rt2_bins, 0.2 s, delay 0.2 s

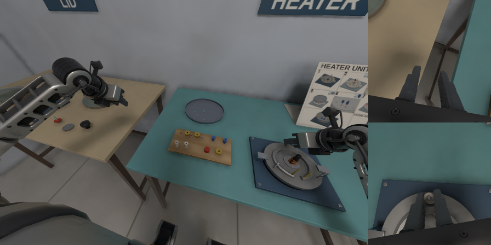R 519 -290 869, 54 17 -82, 29 -96 -1, 15. L 452 402 955, 57 9 -82, 16 -99 0, 30. Base. Head 17 44. Camera 119 24 1256, 69 21 -70, 29 -96 0

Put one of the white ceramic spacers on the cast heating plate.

0 128 128 126 128 128 128 233 128 128 128 128 128 128 185 128 128 128 128 128
